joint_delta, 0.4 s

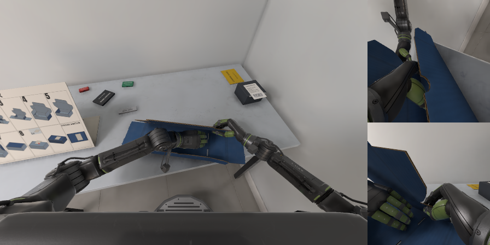R joints 3 47 -34 97 -25 18 106, 446 -145 853, 22 81 -55, 87 10 49, 0, tips 15 39 124, 23 51 125, 5 51 124, -12 49 122, -27 49 108. L joints 31 27 -66 108 33 -48 -35, 399 -38 815, 50 -7 -86, 8 100 -4, 96, tips 13 12 122, 21 -105 124, 5 -106 125, -13 -107 122, -28 -104 102. Torso joints 459. Base. Head 0 55. Camera 92 -1 1417, 57 0 -82, 0 -100 0

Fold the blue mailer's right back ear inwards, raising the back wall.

R515515479502510491528500t504536480i496482491m500485491r500495498l500500500 L496499497483495504498492t506496501i502513504m500500500r500500500l500500500 B500500500
